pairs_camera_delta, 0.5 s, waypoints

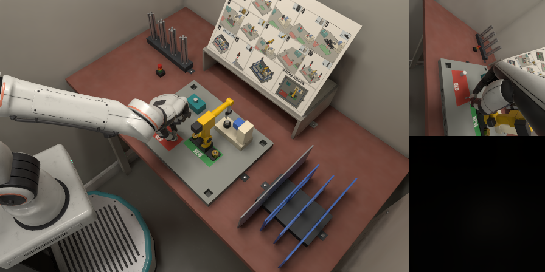R -96 -14 1046, 26 51 82, 2 -85 53, 1, tips 22 49 176, 23 80 178, 9 64 90, -14 61 79, -31 60 72. Base. Camera 956, 0 -53 -85

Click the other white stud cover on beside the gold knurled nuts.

position x=+1 y=+7 z=+12 rotation rx=+0.5 ry=+0.4 rz=-0.3 grip=-1 thumb thumb_x=+3 thumb_y=+14 thumb_z=-4 index index_x=+2 index_y=-14 index_z=-5 middle middle_x=+0 middle_y=+0 middle_z=+0 ring ring_x=+0 ring_y=+0 ring_z=+0 little little_x=+1 little_y=-1 little_z=+1 | base forward=+0 left=+0 turn_left=+0.0
